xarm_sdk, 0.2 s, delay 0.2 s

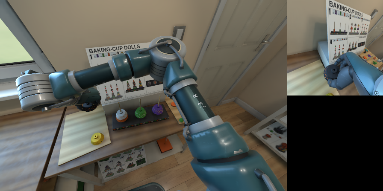R 484 148 950, 22 22 -95, 70 -71 0, 32, tips 15 13 124, 15 77 125, 6 44 67, -10 42 59, -21 40 54. Base. Head -14 43. Camera 134 -21 1281, 71 -18 -69, -25 -97 0
arm.set_servo_cartesian([484.2, 147.8, 949.8, 179.8, -18.1, 44.8])
arm.set_gripper_position(286)
arm.move_thumb(15.0, 13.2, 124.5)
arm.move_index(15.3, 77.2, 125.2)
arm.move_middle(6.2, 43.7, 66.8)
arm.move_ring(-10.1, 41.8, 59.4)
arm.move_little(-21.2, 40.1, 54.0)
base.move(0.0, 0.0, 0.0)
head.move(-14.4, 43.1)

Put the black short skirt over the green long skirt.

arm.set_servo_cartesian([468.4, 68.3, 968.4, 180.1, -17.8, 50.1])
arm.set_gripper_position(154)
arm.move_thumb(15.5, 19.3, 123.6)
arm.move_index(15.8, 71.6, 124.6)
arm.move_middle(6.2, 43.7, 67.2)
arm.move_ring(-10.4, 41.3, 59.9)
arm.move_little(-20.7, 39.6, 54.3)
